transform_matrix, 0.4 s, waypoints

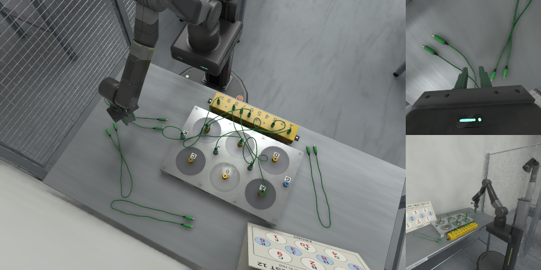R 574 -95 69, 3 6 -100, 89 -45 0, 25. Base. Camera 909 418 1195, -34 -17 -93, -44 90 0
matrix: 0.449 0.893 0.028 0.574 0.891 -0.450 0.059 -0.095 0.065 -0.002 -0.998 0.069; gripper: 0.025
base: 0.000 0.000 0.000

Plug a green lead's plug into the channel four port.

matrix: 0.807 0.590 -0.022 0.571 0.585 -0.794 0.166 -0.094 0.080 -0.147 -0.986 0.076
